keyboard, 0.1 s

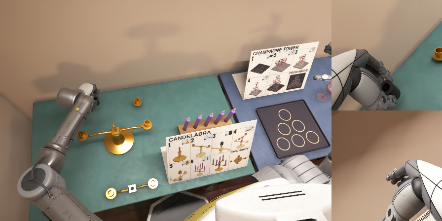R 596 565 494, -86 11 49, 44 -30 85, 104, tips 9 -10 133, 25 112 135, 7 113 135, -11 113 131. L -284 970 535, 7 100 0, -11 1 -99, 24, tips 15 -29 134, 25 -70 135, 7 -70 135, -11 -47 60. Base. Camera 1123, 6 89 45, 100 -7 0

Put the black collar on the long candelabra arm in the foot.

L> d9 r17 s12 e4 x15
